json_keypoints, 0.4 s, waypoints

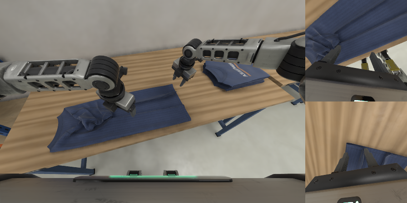R 560 -147 893, 18 5 -98, -75 -63 -17, 48. L 337 122 950, 16 5 -99, -43 -90 -12, 89. Base. Head 0 54. Camera 113 0 1313, 58 0 -81, 0 -100 0
{"right": {"points": [537.9, -153.2, 1010.5, 585.2, -125.6, 898.5, 534.2, -168.4, 886.8]}, "left": {"points": [318.0, 115.7, 1068.6, 313.9, 73.0, 944.0, 360.8, 170.4, 956.6]}, "base": [0.0, 0.0, 0.000], "head": [0.000, 0.949]}

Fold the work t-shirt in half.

{"right": {"points": [552.5, -144.1, 1007.6, 592.0, -110.0, 894.5, 554.7, -165.4, 884.8]}, "left": {"points": [331.8, 43.7, 1054.0, 340.3, 2.7, 931.7, 363.4, 95.4, 939.9]}, "base": [1.0, 0.0, 0.000]}
